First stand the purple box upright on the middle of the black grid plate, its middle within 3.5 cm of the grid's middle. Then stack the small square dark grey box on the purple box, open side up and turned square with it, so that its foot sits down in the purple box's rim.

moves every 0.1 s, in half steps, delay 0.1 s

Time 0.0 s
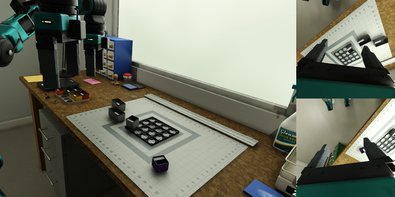C522 R456536349500600500506500600094e448500278 L456549421500600500506500600094e396499464

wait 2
L504502505499496498500
L506504511496492498500
L509506518493488498500
L514510525489484496500e487528512
L516516531486480495500e484536515
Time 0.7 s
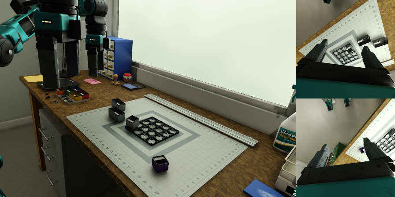C522 R456536349500600500506500600094e448500278 L457550424502600496498504600094e394503466

L518522534485476496500e488546517
L521530534483472498500e493556518
L526540531483472498500e493564518
L528548527480472497500e502572513
L533556520478472501500e510578510
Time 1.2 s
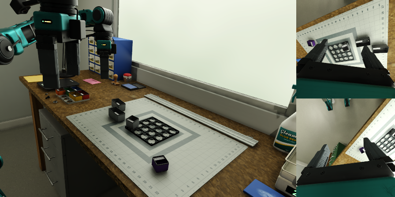C522 R456536349500600500506500600094e448500278 L463557432507598483477519596094e392516470

L539566508478474504500e518582504
L542574493479478506500e530584500
L547576476482482506500e543582490
L554574459483486508500e558578481
L556576442487490510500e565570473
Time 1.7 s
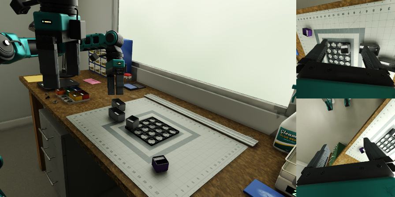C522 R456536349500600500506500600094e448500278 L474575432509593465455535582094e399539470

L559572425493496510500e576556465
L559564415499500508500e583544457
L558554408503502508500e585534450
L555544403508506504500e587516446
L553532404514508502500e586502442
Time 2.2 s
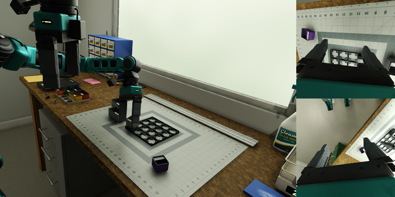C522 R456536349500600500506500600094e448500278 L490594411501592460449535579094e421554459

L551522408517508499500e583492437
L547514416521510494500e577480436
L544506426524510492500e567476436
L543498437526508491500e560472437
L540492447526508488500e550462444
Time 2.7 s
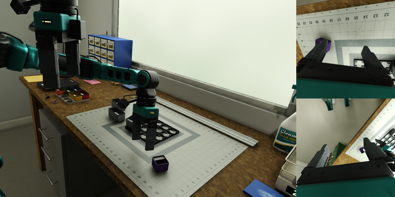C522 R456536349500600500506500600094e448499279 L503600387500597477457521588094e443551441

L537488457525508486500e541460449
L535484466522506486500e534466452
L531484474520504487500e524466462
L525486481516502488500e520472467
L520486487513502490500e513480475
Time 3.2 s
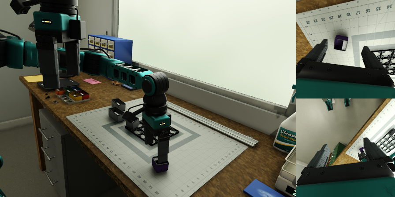C522 R456536349500600500506500600094e448500278 L513597375511599499464504593094e454541427

L514488492508502494500e508484484
L506494495505502496500
hold
hold
L501516502500500500470
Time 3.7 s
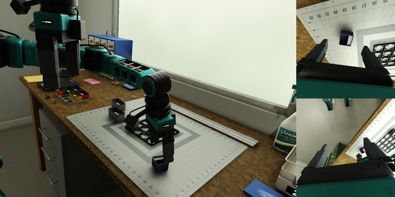C522 R456536349500600500506500600094e448500279 L516594373516598506465500594094e456537422

L503530500
L503544500498498501500
L504550502
L503542500
L502528499
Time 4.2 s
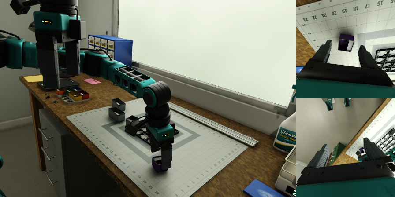C522 R456536349500600500506500600094e448500279 L517604373516599506465500594065e456543421

L500514500
hold
hold
L500498500500500500468
hold
hold
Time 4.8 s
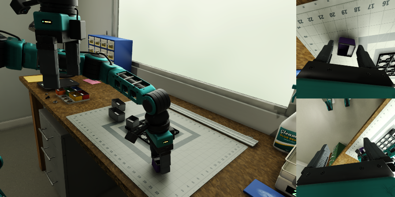C522 R456536349500600500506500600094e448500279 L517607373516599506465500594064e456544421

hold
hold
hold
hold
hold
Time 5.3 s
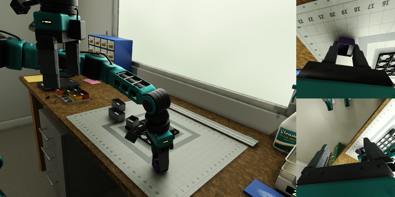C522 R456536349500600500506500600094e448500279 L517607373516599506465500594040e456543421

L500490503
L500478510
L497466532500496500500
L494460555500492500500
L492466579500486500500e477476555
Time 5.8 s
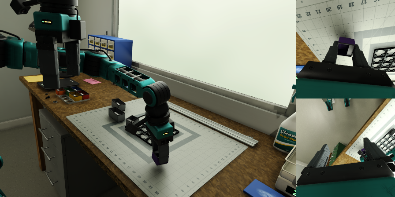C522 R456536349500600500506500600094e448500279 L517601378516598506463500593040e455542424

L492476592500480500500
L491486597500476500500
L489496598500474500500
L488502600500476500500
L489506598501476502500
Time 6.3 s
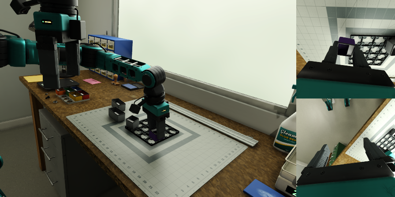C522 R456536349500600500506500600094e448500278 L515597404515598509444501583040e447538440

L491510590503480500500e471496535
L494514578502484499500e476494528
L496516554500490500500
L497516530
L498510511
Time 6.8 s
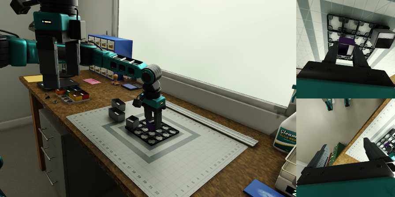C522 R456536349500600500506500600094e448500279 L513601425513598512433500574040e439538449

hold
hold
hold
L500510500
L500518500
L500520500
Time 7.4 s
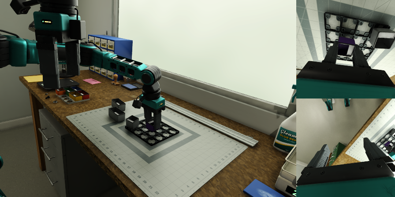C522 R456536349500600500506500600094e448500279 L513602425513598512433500574040e439539449

L500516500
L499510498
L499506498
L500504500
hold
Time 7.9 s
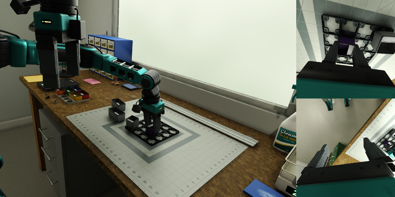C522 R456536349500600500506500600094e448500279 L512606425513598512433500574040e439540449

hold
L500500500500500500524
hold
hold
hold
hold
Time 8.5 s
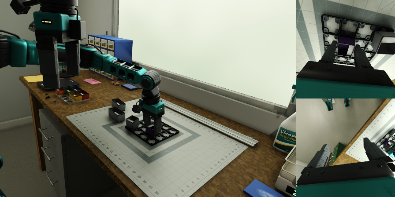C522 R456536349500600500506500600094e448500279 L512606425513598512433500574058e439540449

hold
hold
hold
L498490501
L496478501
L484460505502496499500
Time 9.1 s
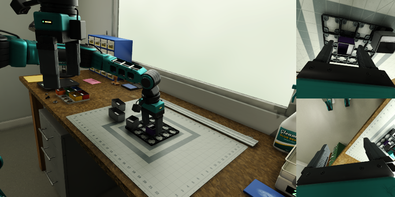C522 R456536349500600500506500600094e448500279 L512603425513598512433500574064e439540449

L470446510503492498500
L449446519508488497500
L432454526510486497500
L428470527509486496500
L434486522508488497500
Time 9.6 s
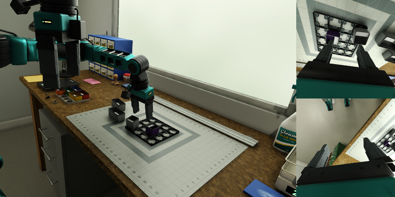C522 R456536349500600500506500600094e448500278 L497591431515597520425498566064e427535459

L454498515504492499500
L473504511503496500500
hold
L496504501
hold
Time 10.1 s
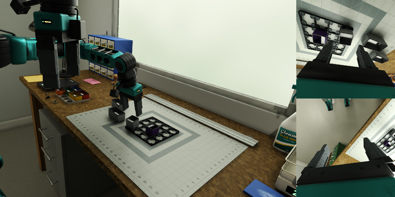C522 R456536349500600500506500600094e448500279 L490591433515596523423497563064e422535462

hold
L500508500
L501518502500500497500
L502532503504500495500e500500500
L502540503505500494500
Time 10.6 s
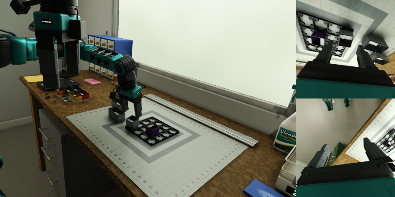C522 R456536349500600500506500600094e448500279 L490595434516596524423497563064e422535463

L502538503502500493500
L504532505
L504524505
L502518503
hold
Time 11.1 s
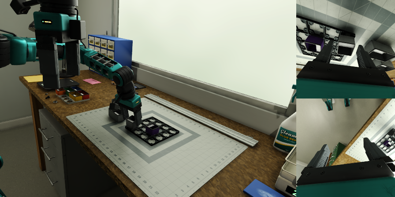C522 R456536349500600500506500600094e448500279 L491603435519595525423499563064e422537462

L500502500
L500500500502500499467
hold
hold
hold
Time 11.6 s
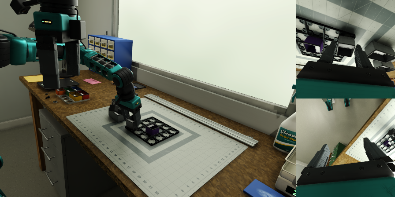C522 R456536349500600500506500600094e448500278 L491603435520595526423499563048e422537462

hold
hold
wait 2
L500488500
L503474498498502501500
L512454493495504504500
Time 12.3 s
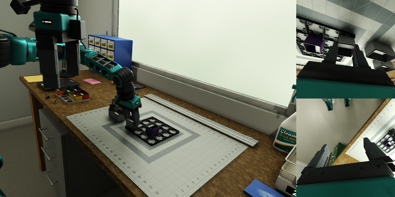C522 R456536349500600500506500600094e448500279 L491603435520595526423499563040e421537462

L526440488494508505500
L550444477490512507500
L570458470487514510500
L575484466490514510500
L568506471492512506500
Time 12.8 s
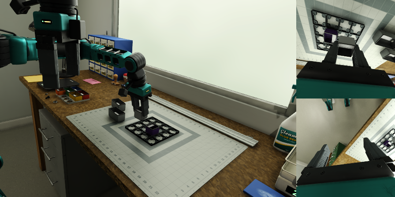C522 R456536349500600500506500600094e448500279 L504589429515598516429499571040e433535455

L545518481494508502500
L523520490
L508512497500502500500e504498495
hold
hold
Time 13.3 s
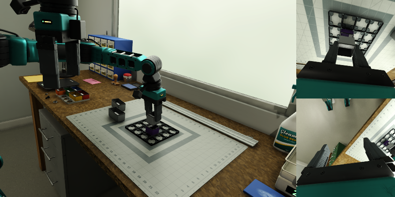C522 R456536349500600500506500600094e448499278 L512592425513598512433500575040e439535450

L500502500
L501502502
L500508500
L500518500
L500520500
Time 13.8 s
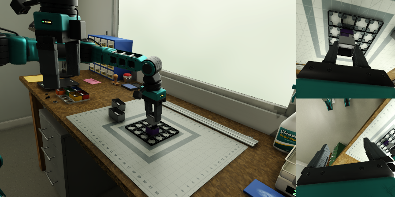C522 R456536349500600500506500600094e448499278 L512594425513598512433500575040e439536450

L500516500499498498500
L500510500
L500506500500500500500
L500504500
hold
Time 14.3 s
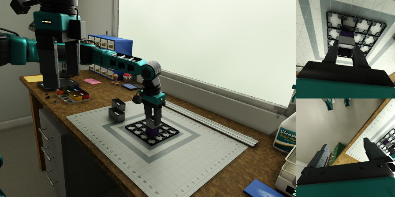C522 R456536349500600500506500600094e448499278 L512597425513598511433500574040e439537450

hold
L500500500500500500524
hold
hold
hold
hold
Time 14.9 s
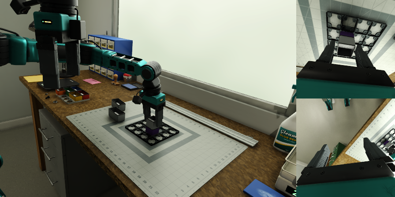C522 R456536349500600500506500600094e448499278 L512597425513598512433500574064e439537450

hold
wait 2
L499492498
L497480500
L490460497
L482444496
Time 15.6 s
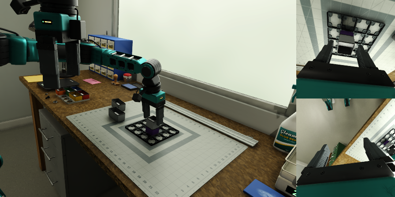C522 R456536349500600500506500600094e448499278 L512594425513598512433500574064e438537450

L468434494
L456434491
L453440488
L456452488
L467468493
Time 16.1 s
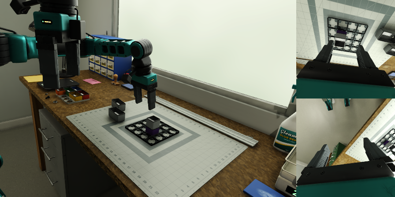C522 R456536349500600500506500600094e448499278 L502577422514598512433501574064e433531455

L480482497
L492494499
L497498500
hold
hold
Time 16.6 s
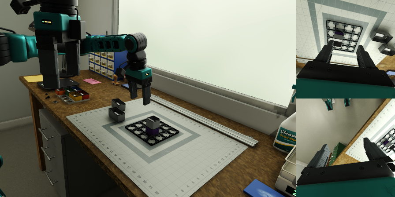C522 R456536349500600500506500600094e448499278 L498573422513598512433500574064e430530457

hold
hold
hold
hold
hold
